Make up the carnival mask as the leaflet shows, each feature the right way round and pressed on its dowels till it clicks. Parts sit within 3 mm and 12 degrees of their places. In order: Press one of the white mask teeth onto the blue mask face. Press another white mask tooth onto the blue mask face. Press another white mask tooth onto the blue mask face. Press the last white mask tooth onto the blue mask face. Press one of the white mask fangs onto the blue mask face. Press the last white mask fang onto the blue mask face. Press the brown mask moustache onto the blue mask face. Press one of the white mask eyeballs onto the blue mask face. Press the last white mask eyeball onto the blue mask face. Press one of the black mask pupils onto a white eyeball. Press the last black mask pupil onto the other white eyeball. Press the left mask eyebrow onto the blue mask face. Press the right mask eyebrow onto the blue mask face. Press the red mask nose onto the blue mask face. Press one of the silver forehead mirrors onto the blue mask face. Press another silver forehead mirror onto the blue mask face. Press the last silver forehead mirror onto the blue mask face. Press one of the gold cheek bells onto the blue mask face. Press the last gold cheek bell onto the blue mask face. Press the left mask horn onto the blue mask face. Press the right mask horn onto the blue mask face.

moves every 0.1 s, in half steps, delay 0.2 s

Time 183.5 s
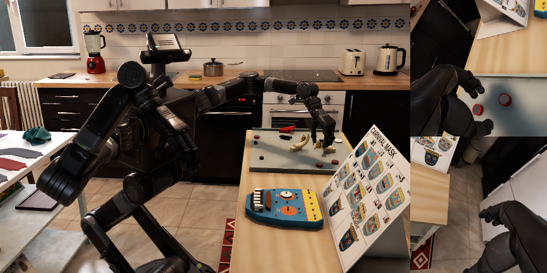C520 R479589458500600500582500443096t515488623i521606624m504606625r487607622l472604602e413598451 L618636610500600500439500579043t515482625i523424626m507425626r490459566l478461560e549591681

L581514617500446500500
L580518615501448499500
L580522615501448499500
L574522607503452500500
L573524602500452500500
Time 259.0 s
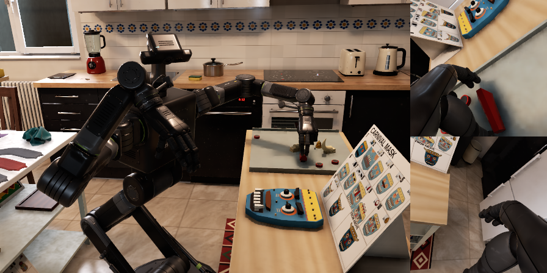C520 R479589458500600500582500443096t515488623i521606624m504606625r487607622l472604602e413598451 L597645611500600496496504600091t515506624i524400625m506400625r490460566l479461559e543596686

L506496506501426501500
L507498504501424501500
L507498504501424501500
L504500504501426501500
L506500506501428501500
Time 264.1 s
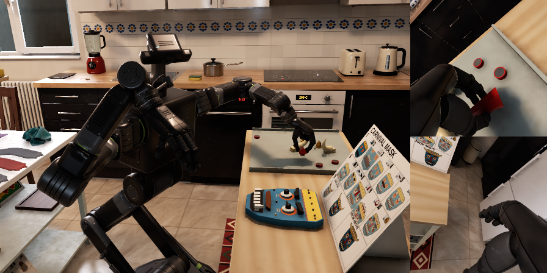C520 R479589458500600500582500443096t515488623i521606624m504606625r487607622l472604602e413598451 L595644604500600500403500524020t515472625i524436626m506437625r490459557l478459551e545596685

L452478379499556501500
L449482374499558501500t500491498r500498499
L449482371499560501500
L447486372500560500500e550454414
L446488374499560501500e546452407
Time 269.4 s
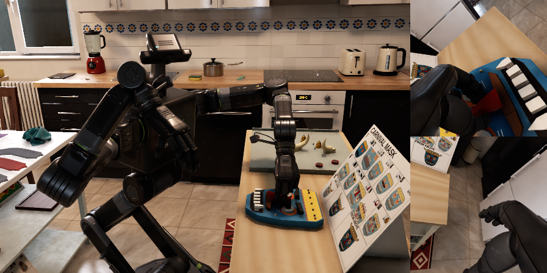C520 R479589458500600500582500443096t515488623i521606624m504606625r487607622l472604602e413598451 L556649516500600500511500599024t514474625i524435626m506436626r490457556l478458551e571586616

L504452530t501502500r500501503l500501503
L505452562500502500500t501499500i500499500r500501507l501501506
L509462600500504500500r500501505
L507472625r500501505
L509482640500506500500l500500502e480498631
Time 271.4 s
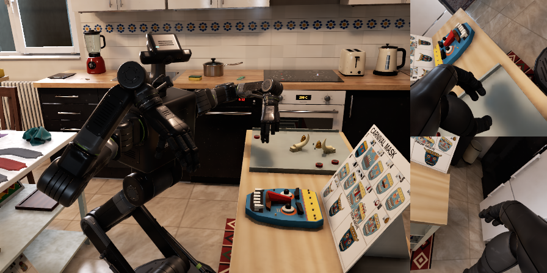C520 R479589458500600500582500443096t515488623i521606624m504606625r487607622l472604602e413598451 L559636623501600499524501597032t515477625i524429626m507430626r490460566l479460559e518608700

L512516640e433528512
L510518639503506500500
L509522629e445490512
Re474498505 L507524622503506500500e449466514
L508524608e459452512
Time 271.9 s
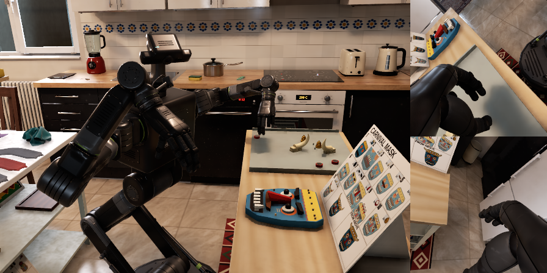C520 R479589458500600500582500443096t515488623i521606624m504606625r487607622l472604602e414598451 L561639655500600499528501596032t515477625i524429626m507430626r490460566l479460559e504612703

L508524593501504501500e469462508
L508526574e477468505
L507528555e479474504
L505526534e479480504
L504522518
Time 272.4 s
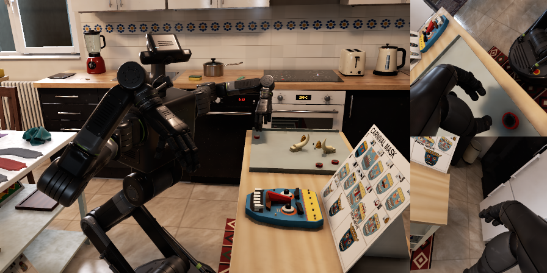C520 R479589458500600500582500443096t515488623i521606624m504606625r487607622l472604602e414598451 L561644677500600499530501595032t515477625i524429626m507430626r490460566l479460559e501603705

L504514510
hold
hold
hold
L496514501500502500500
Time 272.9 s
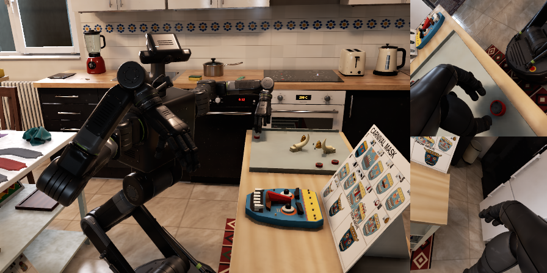C520 R479589458500600500582500443096t515488623i521606624m504606625r487607622l472604602e413598451 L562647681500600499530501595032t515477625i524429626m507430626r490460566l479460559e500602705

L489528506
L487538507
L491536506501500499500
L497528503
L500522503
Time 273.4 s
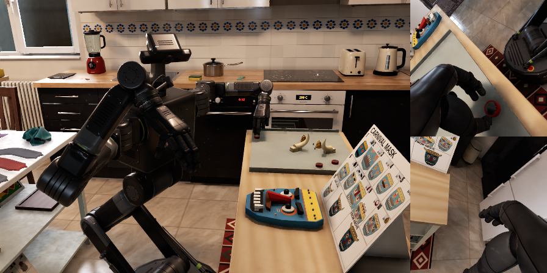C520 R479589458500600500582500443096t515488623i521606624m504606625r487607622l472604602e413598451 L559652681500600500531500595032t515477625i524429626m507430626r490460566l479460559e498603705

hold
hold
L503502500
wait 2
L504504501500500503500t500493500i500507500m500506500
L503506503500498503500
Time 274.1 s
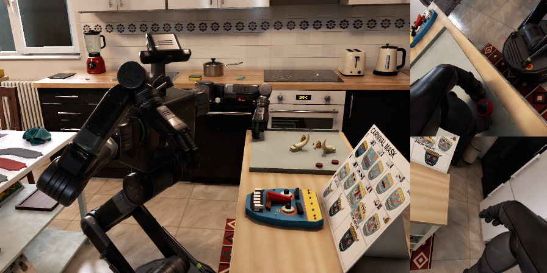C520 R479589458500600500582500443096t515488623i521606624m504606625r487607622l472604602e413598451 L559655682501600500531500595032t515477625i524429626m507430626r490460566l479460559e497603705

Lt500493500i500507500m500506500
Lt500498499i499503499m500501499
L503504500t501494498i499504499m499503499l500500499
Lt501489497i499505498m499505498r500500497l500500497
L503498500l501500497
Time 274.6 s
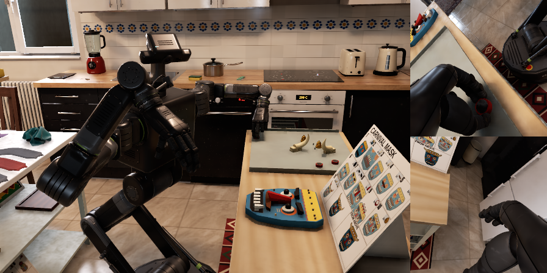C520 R479589458500600500582500443096t515488623i521606624m504606625r487607622l472604602e413598451 L559655682500600500531500595023t515472625i524435626m507434625r490460566l479460559e498603705

L503490500t501492498i499504499m500503499r500500497
L503472500r500500497l501499498
L504460501l500500498
L504466501r500500497l500500498
Lt500492498l500500498
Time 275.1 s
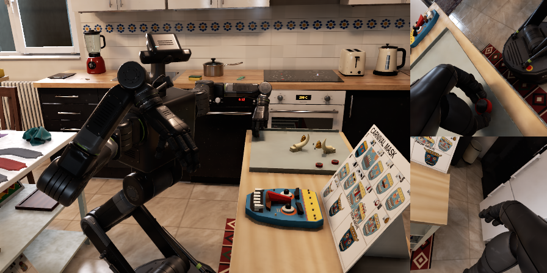C520 R479589458500600500582500443096t515488623i521606624m504606625r487607622l472604602e413598451 L559650682500600500531500595022t515472624i524435626m506435625r490460561l479460555e497602705

hold
Lr500499498l500499498
hold
L504498490
L507492470r499499499
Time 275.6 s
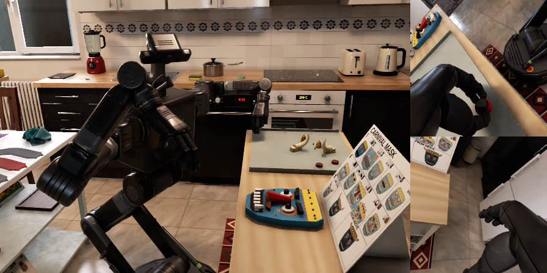C520 R479589458500600500582500443096t515488623i521606624m504606625r487607622l472604602e413598451 L559649682500600500531500595022t515471624i524435626m506435625r490459558l479459552e498602705

L513486442500502500500
L518482412t500491498i500505499m500504499r500499499l500499499e507504499
L521480390499502501500r500498499e520504497
L522480374499502501500e534502495
L525480366t501491498m500505498e545496492
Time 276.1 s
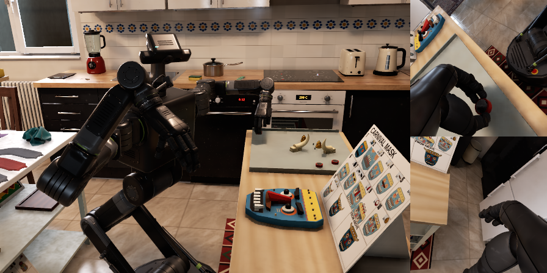C520 R479589458500600500582500443096t515488623i521606624m504606625r487607622l472604602e414598451 L561645667499600501532500595021t514471624i524435626m506434626r490458557l478458551e502602705

L525484363499502499500e555496488
L524484362499502499500
L524486362
L525488360497502500500
L525492360
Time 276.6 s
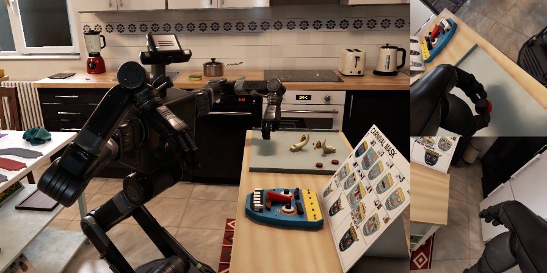C520 R479589458500600500582500443096t515488623i521606624m504606625r487607622l472604602e414598451 L566640634500600501533499594021t514471624i524436626m506435625r490457556l478458551e519600701

L525492360499504501500
L525494360
L527496362499502499500
L525498360499502499500
L527498359e588484410
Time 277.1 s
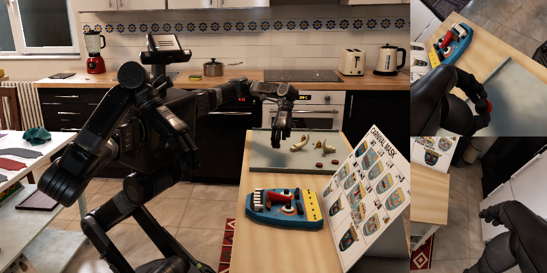C520 R479589458500600500582500443096t515488623i521606624m504606625r487607622l472604602e414598451 L571638601499600501536500593021t515471624i524436626m506435625r490457556l478458551e544598686

L527500362499502499500
L528504360499502499500
L525508360
L527510362499502499500
L527512364499502499500e546490379
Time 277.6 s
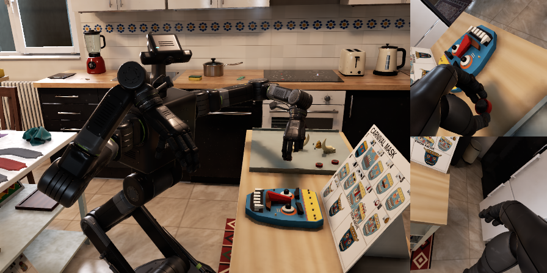C520 R479589458500600500582500443096t515488623i521606624m504606625r487607622l472604602e414598451 L575638567499600501538500593021t515471624i524436626m506435625r490457556l478458551e563595661

L527516370499502499500e536492377
L525520377e526494381
L524524390499502499500
L521526404
L519528422
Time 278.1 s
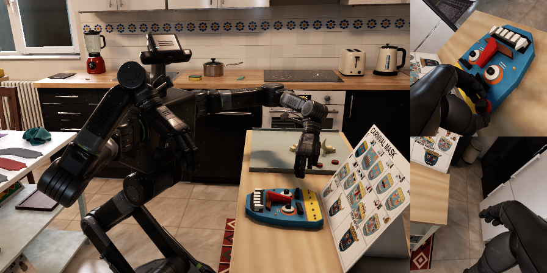C520 R479589458500600500582500443096t515488623i521606624m504606625r487607622l472604602e414598451 L580642537499600500539500592021t515471624i524436626m506435625r490457556l478458551e572595632

L516526439
L513524456
L510520470
L509514483
Lt501491498i498505498r500500499
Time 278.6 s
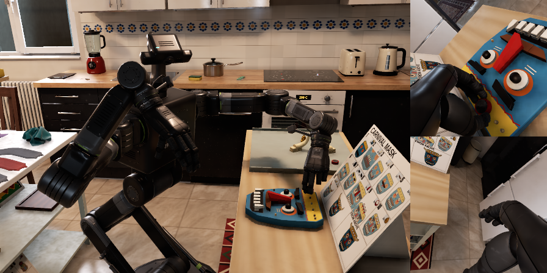C520 R479589458500600500582500443096t515488623i521606624m504606625r487607622l472604602e414598451 L582647523499600500540500592021t515471624i524436626m506435625r490457556l478458551e572599618

hold
hold
hold
L503506500
L503512500500502500500
L503514500
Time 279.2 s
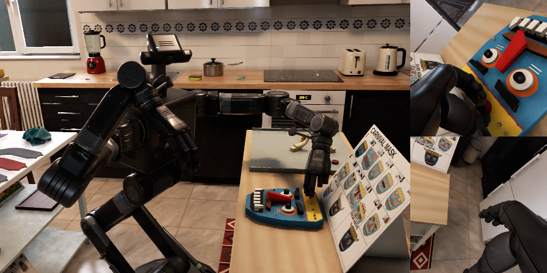C520 R479589458500600500582500443096t515488623i521606624m504606625r487607622l472604602e414598451 L582648522500600500539500592021t515472624i523436625m506435625r490457556l478458551e572599617

L504514499
L504510499
L503510500
hold
hold
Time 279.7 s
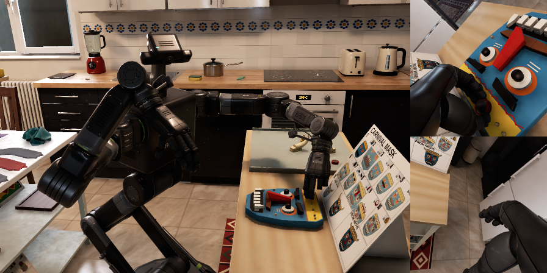C520 R479589458500600500582500443096t515488623i521606624m504606625r487607622l472604602e414598451 L582650522500600500540500592021t515472624i523436625m506435625r490457556l478458551e572601616

hold
L504512499t501489497
L504520499t501485495i499507498m500507497
Lt501484495i499508498
L503512500
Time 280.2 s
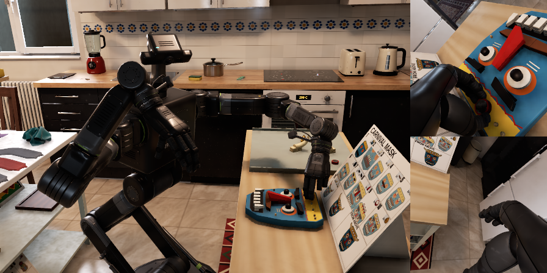C520 R479589458500600500582500443096t515488623i521606624m504606625r487607622l472604602e414598451 L582651522500600500540500592021t515472624i523436625m506435625r490457556l478458551e572601616

L503502500m500506498e500484497
L504496501501500501500
L504494501
hold
L503496500
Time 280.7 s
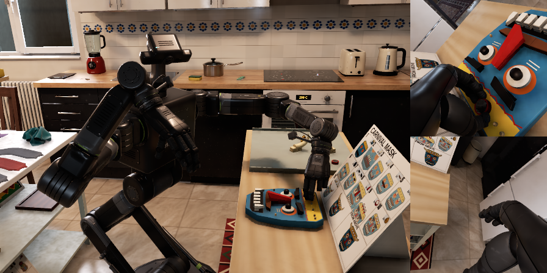C520 R479589458500600500582500443096t515488623i521606624m504606625r487607622l472604602e414598451 L582651522500600500540500592021t514471624i523436625m506435625r490457556l478458551e572600616

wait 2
L503500500t501492499i500504499m500504499
L504504499t500499500i500501500m500501500
Lt500501500i500499500m500499500
L503502500t500501500i500498500m500498500
L503498500t500502500i500498500m500497500
L503492500t500502500i500497500m500497500
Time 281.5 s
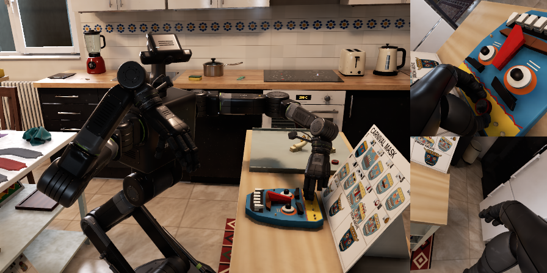C520 R479589458500600500582500443096t515488623i521606624m504606625r487607622l472604602e414598451 L582651522500600500540500592024t515473624i524434626m506433626r490457556l478458551e572600616

L504476499t500503500i500497500
L506464506i500497500m500498500r500501504l501502502
L517464528500498500500l500501503
L529478561r500503504l500502506
L544488591500496500500r500501505l500501504e501486575
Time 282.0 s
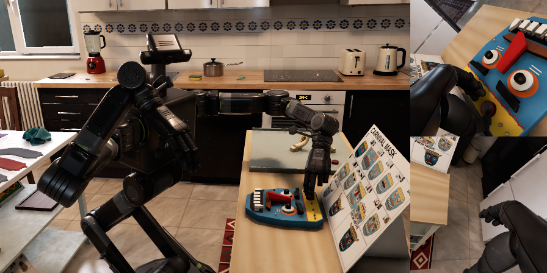C520 R479589458500600500582500443096t515488623i521606624m504606625r487607622l472604602e414598451 L583645524500600500540500592031t514476625i524430626m506430626r490458559l479459553e572598618

L553492608500496500500r500501505e496488588
L557494615500496500500r500500504l500500502e492490589
L556498616501496501500e488496585
L554502615501496501500r500500502e487498578
L554504615501496501500l501500501e482498576
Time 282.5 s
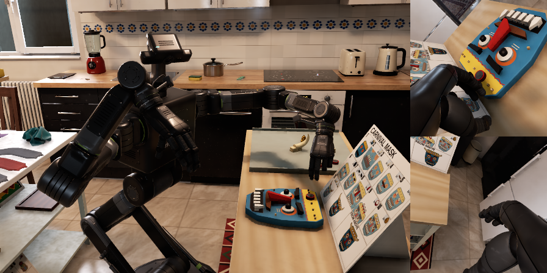C520 R479589458500600500582500443096t515488623i521606624m504606625r487607622l472604602e413598451 L594642548500600500537500593032t514476625i524430626m506429626r490460565l478461558e571597637

L556506616501496501500e480500573
L556508616500496500500l501500501e478500569
L553512611500496500500e478500561
L550516605501496501500
L544518591
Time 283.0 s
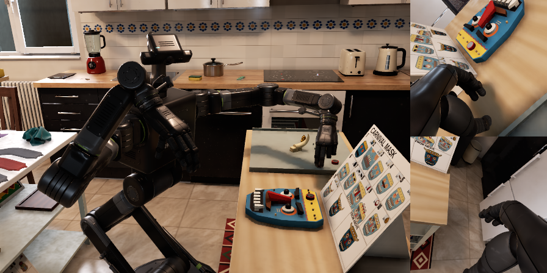C520 R479589458500600500582500443096t515488623i521606624m504606625r487607622l472604602e414598451 L607643578500600499533501594032t514476625i524430626m506429626r490460566l479461559e567598653

L539520577501498501500
L529520555501498499500
L521518538
L513510518
hold
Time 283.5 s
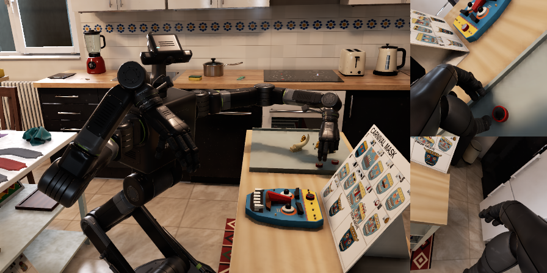C520 R479589458500600500582500443096t515488623i521606624m504606625r487607622l472604602e414598451 L613647592500600500532500595032t514476625i524430626m506429626r490460566l479461559e565600659

hold
hold
hold
L497516503499500501500
L493530504
L490540507499498501500
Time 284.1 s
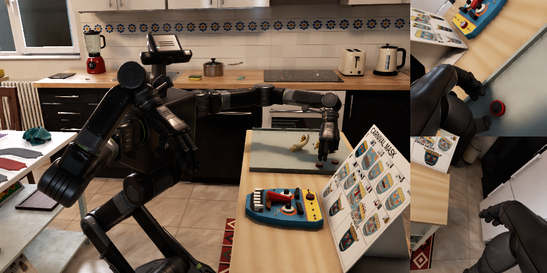C520 R479589458500600500582500443096t515488623i521606624m504606625r487607622l472604602e414598451 L614647593500600500531499595032t514476625i524430626m506429626r490460566l479461559e564600659

L494536506
L499530504
L501522501
L503514500
hold
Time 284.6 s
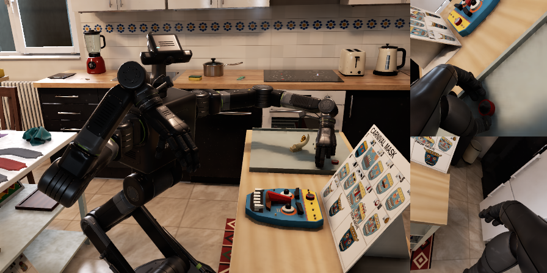C520 R479589458500600500582500443096t515488623i521606624m504606625r487607622l472604602e414598451 L611654594500600500531500595032t514476625i524430626m506429626r490460566l479461559e563603661

hold
hold
Lt501494500i500506500m500506500
L504504499
L504504499501500499500i500506500m500506500
Lt500500499i500502500
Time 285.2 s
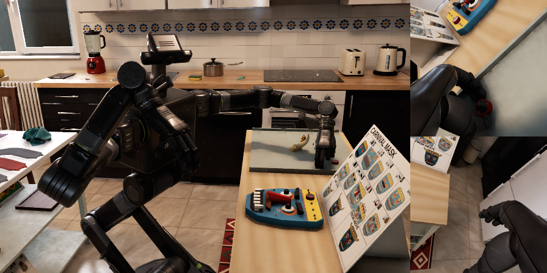C520 R479589458500600500582500443096t515488623i521606624m504606625r487607622l472604602e414598451 L611655594500600500531500595024t515473625i524434626m506434626r490460566l479461559e563603661

Lt500495499i499503499m500502499r500500499
Lt501490497i499504498m500504498r500500497l500500498
L504498501t501489498
L504490501i500504499r500500497l501500497e496484510
L504472501r500500497
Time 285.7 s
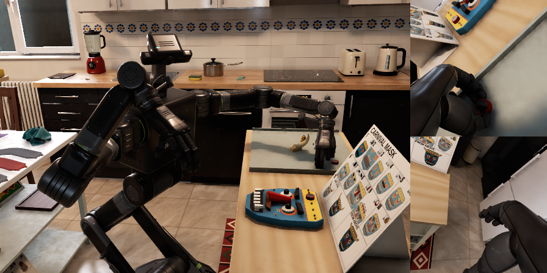C520 R479589458500600500582500443096t515488623i521606624m504606625r487607622l472604602e414598451 L611655594500600500531500595022t515472624i524435625m506435626r490460564l479460557e563603661

L504460501i499505499m500505498r500500497l501500498
L504468501r500500497l500500498
L506486500
Lr500500497l500500498
hold
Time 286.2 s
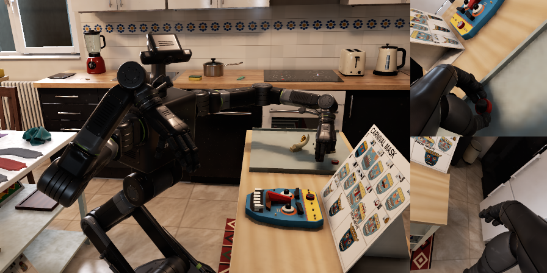C520 R479589458500600500582500443096t515488623i521606624m504606625r487607622l472604602e413598451 L611649594501600500531500595022t515472624i524435625m507435625r490460560l479460554e563600662

Lr500499498l500499498
L499500490
L493492470
L485486442500498500500t500491498r499499499l500499499
L475482415500496500500
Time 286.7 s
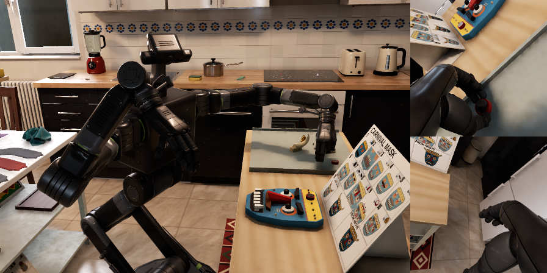C520 R479589458500600500582500443096t515488623i521606624m504606625r487607622l472604602e413598451 L610648592501600500531500595022t515472624i524435625m507435625r491459558l479459552e563600661

L467482392500494500500e514484469
L461480375499494501500r500499499e520480452
L459482370499492501500e523480441
L457486365499492501500e522484434
L456490364500492500500e522484422
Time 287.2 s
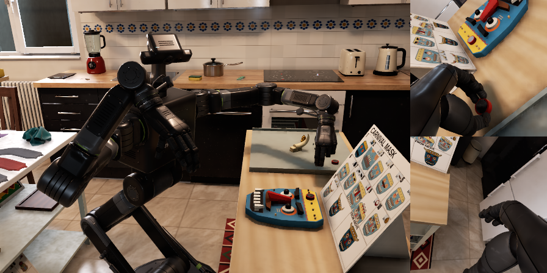C520 R479589458500600500582500443096t515488623i521606624m504606625r487607622l472604602e413598451 L602643567500600500526500596022t515472624i524436625m507435625r490458556l478459551e568597651

L459492364500494500500e519482414
L459496364500494500500e515482407
L459500367499492499500e511484403
L459504372499492499500e505484400
L463508382499494499500e499488402
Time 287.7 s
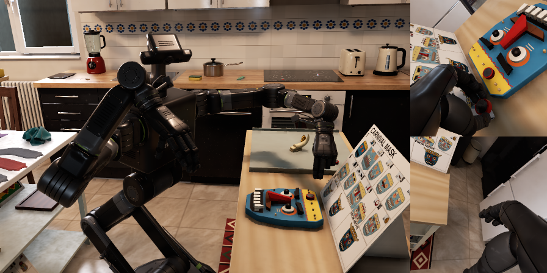C520 R479589458500600500582500443096t515488623i521606624m504606625r487607622l472604602e414598451 L591641534500600501521499598022t515472624i524436625m507435625r490458556l478459551e572595629

L467514395499494501500e495494407
L471520405e491496414
L477524422500496500500
L482524439499496499500
L489522457
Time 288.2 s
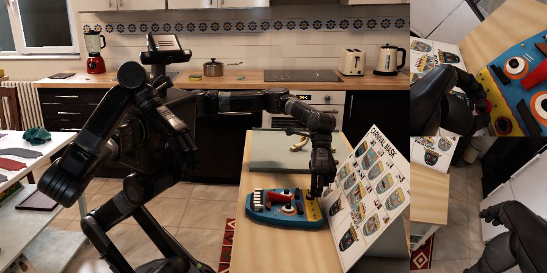C520 R479589458500600500582500443096t515488623i521606624m504606625r487607622l472604602e414598451 L582644510499600501517499599021t515472624i524436625m507435625r490458556l478459551e571594608

L495520472
L500514486
L501508493
hold
hold
